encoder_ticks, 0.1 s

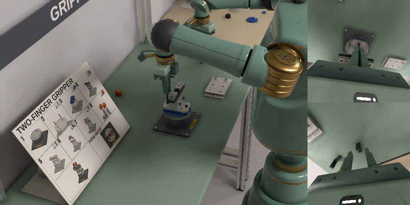R joints 53 58 -53 81 -144 106 89, 480 -437 932, 0 -1 -100, 96 -27 0, 36. L joints 109 4 -125 85 129 -69 89, 464 12 992, 0 0 -100, -1 -100 0, 4. Torso joints 397. Base. Camera -87 1283 1923, 35 -74 -58, -92 -39 -6
2646,2706,1446,2975,406,3249,3066,36,3290,2098,627,3019,3521,1260,3064,4,397,0,0,2048

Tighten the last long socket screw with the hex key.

2647,2705,1446,2975,406,3250,3066,36,3272,2109,651,3019,3500,1233,2957,0,397,0,0,2048
